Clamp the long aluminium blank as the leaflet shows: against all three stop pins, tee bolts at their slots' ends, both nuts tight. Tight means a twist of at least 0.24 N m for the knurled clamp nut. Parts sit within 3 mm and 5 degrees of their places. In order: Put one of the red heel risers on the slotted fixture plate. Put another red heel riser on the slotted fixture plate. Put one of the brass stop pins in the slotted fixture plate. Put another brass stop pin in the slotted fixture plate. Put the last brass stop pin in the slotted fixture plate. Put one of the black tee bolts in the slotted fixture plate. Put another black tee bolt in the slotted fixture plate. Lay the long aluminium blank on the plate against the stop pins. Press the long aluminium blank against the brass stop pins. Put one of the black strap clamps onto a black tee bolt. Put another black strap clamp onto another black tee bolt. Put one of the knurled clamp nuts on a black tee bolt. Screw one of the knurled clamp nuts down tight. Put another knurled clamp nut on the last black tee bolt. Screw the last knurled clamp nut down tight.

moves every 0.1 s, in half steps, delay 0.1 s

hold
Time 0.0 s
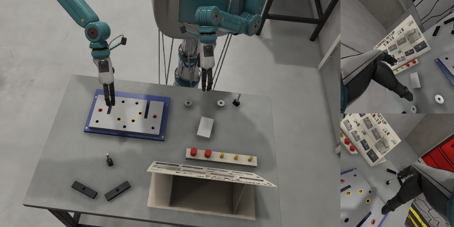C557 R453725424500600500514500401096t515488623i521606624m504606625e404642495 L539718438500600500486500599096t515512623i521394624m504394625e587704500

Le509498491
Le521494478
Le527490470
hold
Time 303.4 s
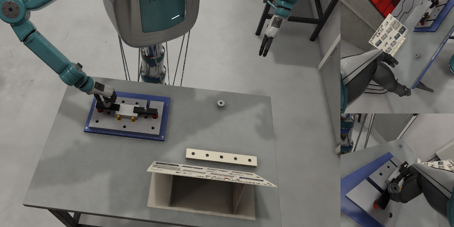C557 R442765438500600500600500496018t512523624i517568625m506545569e373671466 L612728491501600499541500591083t515502625i521405626m504404625e616660580

Rt505500500i497500500
Rt503497500i499503500
Rt502495500i499505500
Rt498496500i501503500
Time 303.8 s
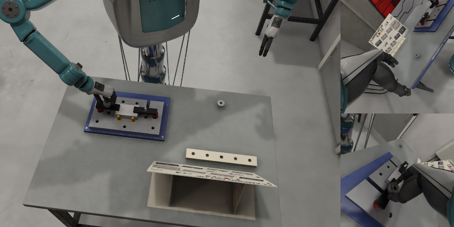C557 R442765438500600500600500496022t517520625i514571626m506545569e373670466 L612728491501600499541500591083t515502625i521405626m504404625e616660580

Rt490499500i508501500
Rt483504500i515496500
Rt483508500i517493500
Rt489508499i510492499
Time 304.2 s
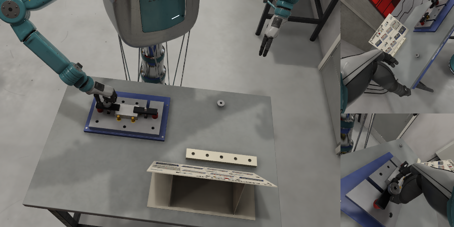C557 R442765438500600500600500496020t501522625i529569626m506545569e373670466 L612728491501600499541500591083t515502625i521405626m504404625e616660580

Rt498509500i502491499
Rt505510499i496490498
Rt507510499i494490498
Rt508506500i495493498
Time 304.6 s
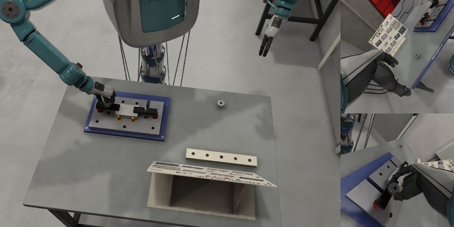C557 R442765438500600500600500496008t499529624i531562625m506545569e373670466 L612728491501600499541500591083t515502625i521405626m504404625e616660580

Rt508505500i495494498
Rt509505500i495494498
Rt510505499i494494498
Rt510505499i493494498
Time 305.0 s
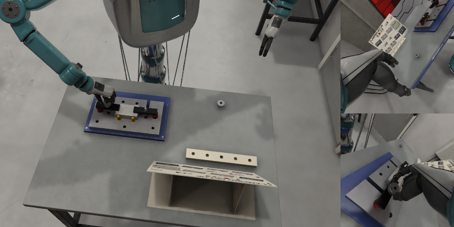C557 R442765438500600500600500496012t502527624i528564626m506545569e373670466 L612728491501600499541500591083t515502625i521405626m504404625e616660580

Rt511506499i493494498
Rt511507498i493493497
Rt510508498i494493497
hold
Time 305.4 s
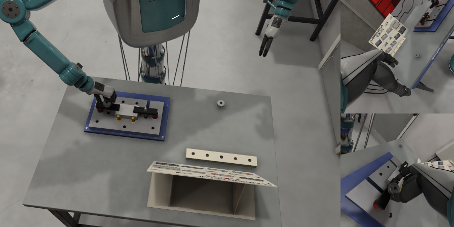C557 R442765438500600500600500496018t511523624i519568625m506545569e373671466 L612728491501600499541500591083t515502625i521405626m504404625e616660580

Rt501498500i498502500
Rt499496500i500504500
R500500500t498496500i501504500
Rt495498500i506501500
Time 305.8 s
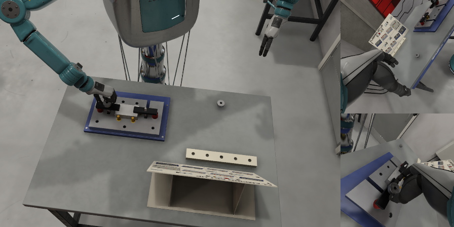C557 R442765438500600500600500496023t511520624i519571625m506545569e373671466 L612728491501600499541500591083t515502625i521405626m504404625e616660580

Rt490502500i510497500
Rt487506500i512494500
Rt490508500i509493500
Rt496508500i503493500
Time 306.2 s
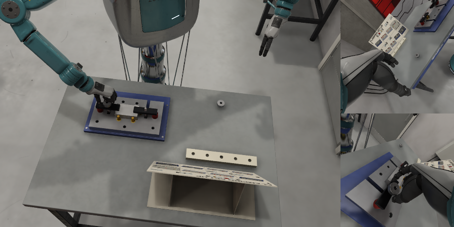C557 R442765438500600500600500496016t497524625i532567626m506545569e373671466 L612728491501600499541500591083t515502625i521405626m504404625e616660580

Rt503510500i497491499
Rt507510499i494490498
Rt508506500i495493498
Rt508505500
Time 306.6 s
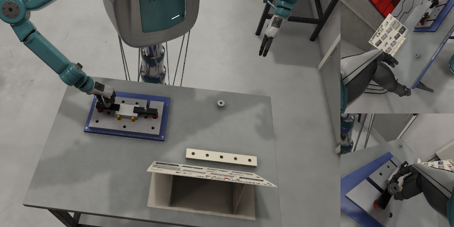C557 R442765438500600500600500496008t498530624i531562626m506545569e373671466 L612728491501600499541500591083t515502625i521405626m504404625e616660580

hold
Ri496494498
Rt507506500
hold
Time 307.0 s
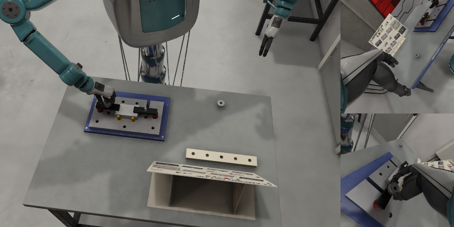C557 R442765438500600500600500496010t500528625i529563626m506545569e373671466 L612728491501600499541500591083t515502625i521405626m504404625e616660580

hold
Rt507506499i496493498
hold
Rt505507499
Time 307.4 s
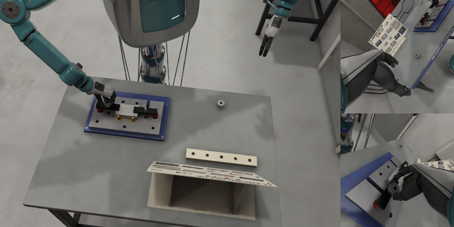C557 R442765438500600500600500496011t501527624i528563626m506545569e373671466 L612728491501600499541500591083t515502625i521405626m504404625e616660580

Rt501503500i499497499
Rt498498500i503503499
Rt498496500i503504500
Rt501495500i499505500
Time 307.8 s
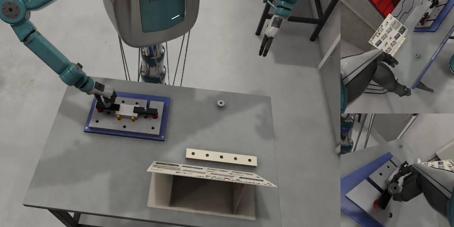C557 R442765438500600500600500496015t500525624i530566625m506545569e373671466 L612728491501600499541500591083t515502625i521405626m504404625e616660580

Rt508494500i493506500
Rt513494500i488505500
Rt512496500i488504500
Rt499501500i501500500m500500501
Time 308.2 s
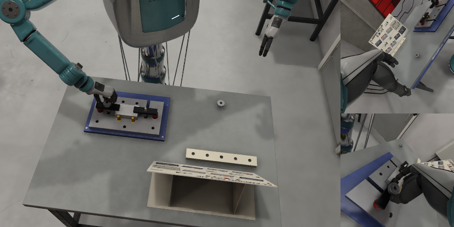C557 R442765438500600500600500496025t512519625i518572626m506545569e373671466 L612728491501600499541500591083t515502625i521405626m504404625e616660580

Rt502501500i497502500m500499504
Rt504501500m500499505
Rt505505500i495500500
Rt502507500i498495500
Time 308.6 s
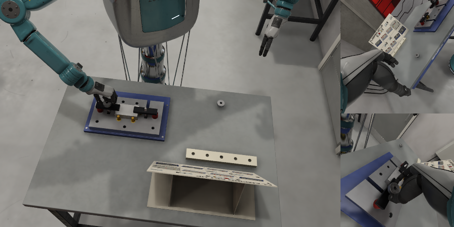C557 R442765438500600500600500496021t515522625i515573626m506543574e373671466 L612728491501600499541500591083t515502625i521405626m504404625e616660580

hold
Rt501500500i500494500
Rt500503499i500497499
Rt501508498i501493498m500500498
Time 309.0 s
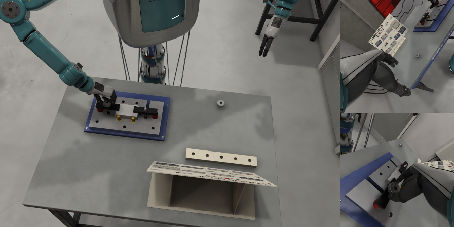C557 R442765438500600500600500496019t515523625i515570626m506543574e373671466 L612728491501600499541500591083t515502625i521405626m504404625e616660580

Rt501512498i501492498m500500497
Rt501510498m500500497
R500500500m500500497
Rm500500497
Rm500500497
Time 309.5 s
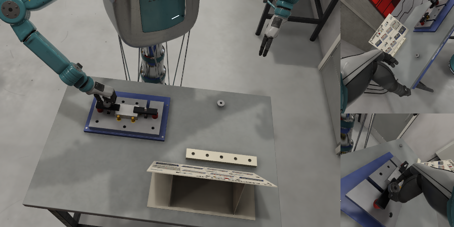C557 R442765438500600500600500496017t515524624i515569625m507544570e373671466 L612728491501600499541500591083t515502625i521405626m504404625e616660580

hold
Rm500500497
hold
Rm500500497
hold
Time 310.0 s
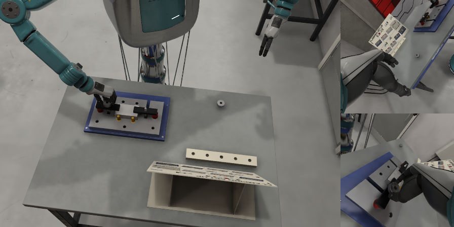C557 R442765438500600500600500496017t515524624i515569625m507544565e373671466 L612728491501600499541500591083t515502625i521405626m504404625e616660580

Rm500501498
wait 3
Rt500505499i500496499m500500501
Rt500496500i500504500m500500502
Rt499495500i502505500m500500503
Rt493498500i508503500m500500503
Rt485503500i514497500
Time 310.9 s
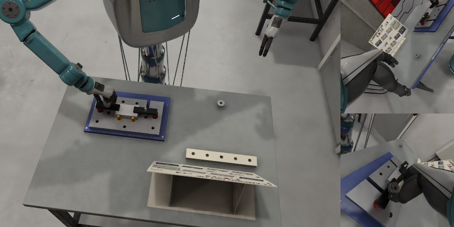C557 R442765438500600500600500496024t512520624i518574625m507545567e373671466 L612728491501600499541500591083t515502625i521405626m504404625e616660580

Rt482508500i516492500m500500502
Rt487510499i511491500
Rt497510499i504491499m500500502
Rt505510500i497491499
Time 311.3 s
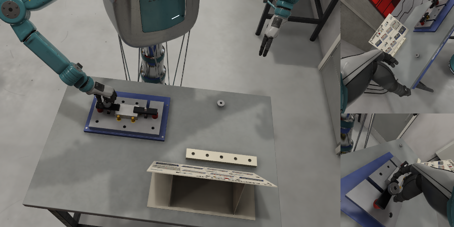C557 R442765438500600500600500496012t495528624i534565625m507545569e373671466 L612728491501600499541500591083t515502625i521405626m504404625e616660580

Rt508510500i494490498
Rt508506501i494493499
Rt509505500i495494498m500500501
Rt510504500i494495498
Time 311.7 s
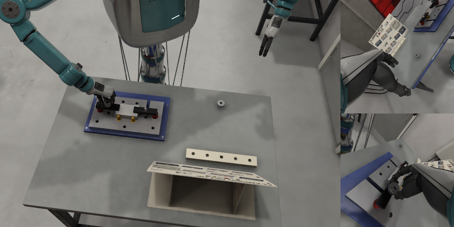C557 R442765438500600500600500496006t497531625i532562626m507545570e373671466 L612728491501600499541500591083t515502625i521405626m504404625e616660580

Rt511504499i493496498
Rt512504499i491496498
Rt513505499i491495498
Rt513507498i491494497
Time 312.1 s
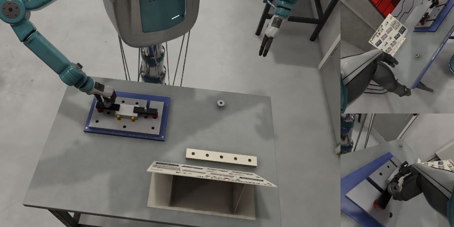C557 R442765438500600500600500496014t503526625i525567626m507545570e373671466 L612728491501600499541500591083t515502625i521405626m504404625e616660580

Rt513508498i493493498
hold
Rt505499500i497501500
Rt502496500i498504500
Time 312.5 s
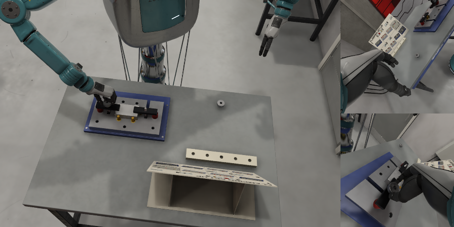C557 R442765438500600500600500496018t515524625i515569626m507545570e373671466 L612728491501600499541500591083t515502625i521405626m504404625e616660580

Ri499505500
Rt496497500i504503500
Rt487501500i512499500
Rt481506500i517494500
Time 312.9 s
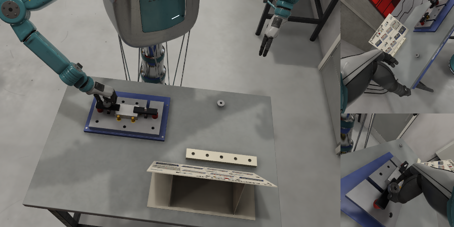C557 R442765438500600500600500496024t513520625i517574626m507545570e373671466 L612728491501600499541500591083t515502625i521405626m504404625e616660580

Rt483510499i516491500
Rt492510499i508491499
Rt502510500i500491499
Rt507510500i494490498
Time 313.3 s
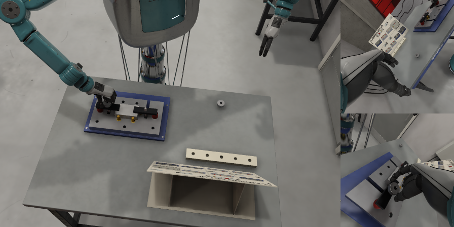C557 R442765438500600500600500496008t495531624i534563625m507545570e373671466 L612728491501600499541500591083t515502625i521405626m504404625e616660580

Rt509507501
Rt508505500i495494498
Rt509504500i494495498
Rt510504499i493496498
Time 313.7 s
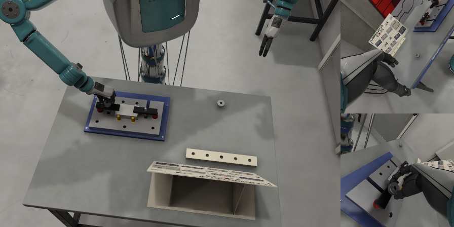C557 R442765438500600500600500496007t498531625i531562625m507545570e373671466 L612728491501600499541500591083t515502625i521405626m504404625e616660580

Rt512504499i492496498
Rt513505499i492496498
Rt513506498i491495498
Rt513508498i492493498
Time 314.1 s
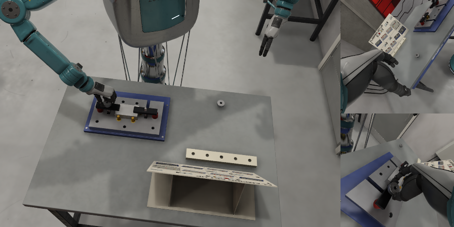C557 R442765438500600500600500496015t506526625i523567625m507545570e373671466 L612728491501600499541500591083t515502625i521405626m504404625e616660580

Rt511509498i494492498
Rt506500500i496501500
Rt503498499i498503500
Rt502496499i499505500
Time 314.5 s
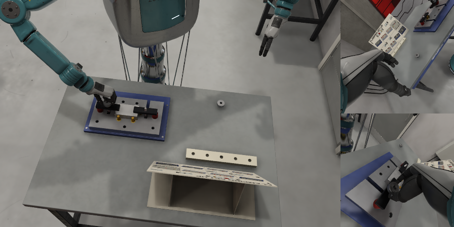C557 R442765438500600500600500496020t515522625i515570625m507545570e373671466 L612728491501600499541500591083t515502625i521405626m504404625e616660580

Rt499497500i501504500
Rt491499500i509501500
Rt483504500i516496500
Rt481509500i518491500
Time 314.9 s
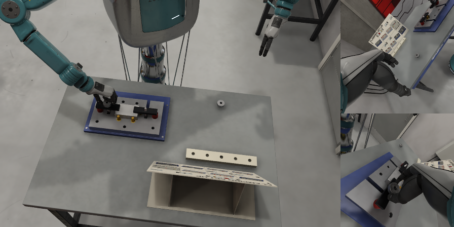C557 R442765438500600500600500496024t510520625i520573626m507545570e373671466 L612728491501600499541500591083t515502625i521405626m504404625e616660580

Rt488510500i511491500
Rt497510500i502491499
Rt505511500i495490498
Rt508510500i494490498
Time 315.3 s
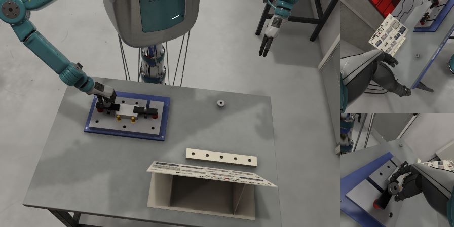C557 R442765438500600500600500496007t496531624i533562625m507545570e373671466 L612728491501600499541500591083t515502625i521405626m504404625e616660580

Rt508506501i495494499
Rt509504500
Rt510504500i494496498
R500502500t511504499i492496498
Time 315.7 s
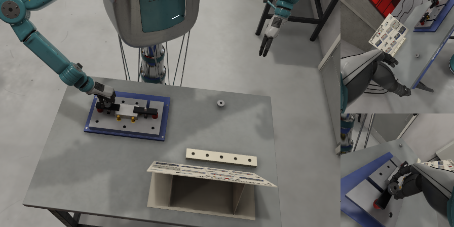C557 R442765438500600500600500496007t499531625i531562626m507545570e373671466 L612728491501600499541500591083t515502625i521405626m504404625e616660580

Rt512504498i491496497
Rt513505498i491495498
Rt514507498i492494498
Rt512509498i493493498
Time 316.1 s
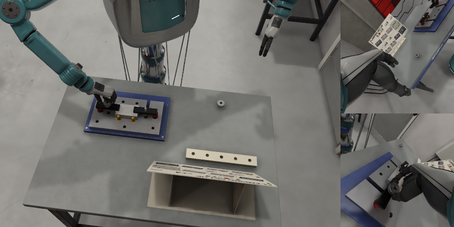C557 R442765438500600500600500496016t507525625i521567625m507545570e373671466 L612728491501600499541500591083t515502625i521405626m504404625e616660580

Rt510510498
Rt504500500i497502500
Rt502497499i499505500
Rt500496499i499505500
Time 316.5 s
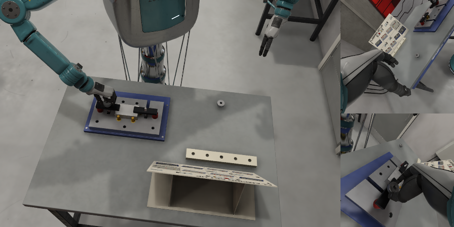C557 R442765438500600500600500496020t515522625i514570625m507545571e373671466 L612728491501600499541500591083t515502625i521405626m504404625e616660580

Rt494498500i505503500
Rt486502500i514498500
Rt481507500i518493500
Rt484510499i514491500
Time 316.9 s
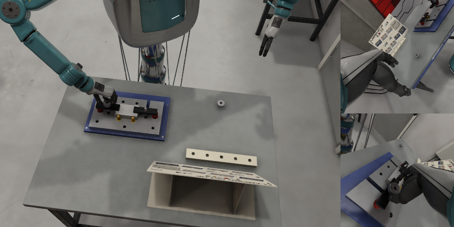C557 R442765438500600500600500496022t506521625i524572626m507545571e373671466 L612728491501600499541500591083t515502625i521405626m504404625e616660580

Rt494510500i506491500
Rt503510500i499491499
Rt508511500i494490498
Rt509506500
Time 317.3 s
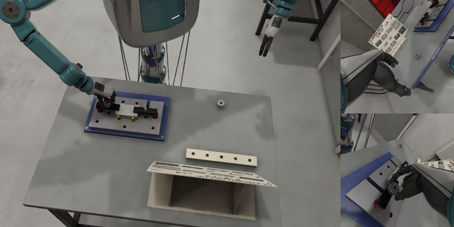C557 R442765438500600500600500496006t497532624i533561625m507545571e373671466 L612728491501600499541500591083t515502625i521405626m504404625e616660580

Ri495494498
Rt509504500i494495498
Rt510504500i493496498
Rt512504499i492496498
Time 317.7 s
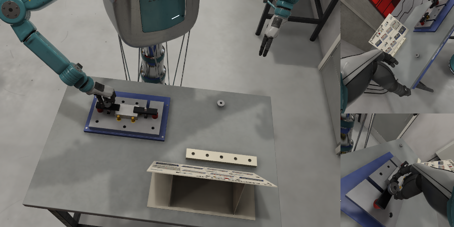C557 R442765438500600500600500496008t499530625i530563625m507545571e373671466 L612728491501600499541500591083t515502625i521405626m504404625e616660580

Rt513505499i491495498
Rt513506498i491494498
Rt512508498i492493498
Rt511509498i495492498
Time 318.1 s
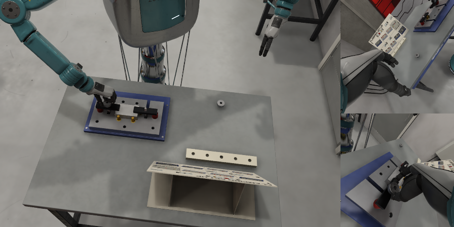C557 R442765438500600500600500496017t509524625i519568626m507545571e373671466 L612728491501600499541500591083t515502625i521405626m504404625e616660580

Rt506500500i496501500
Rt503498500i498504500
Rt502496500i499505500
Rt498497499i503504499
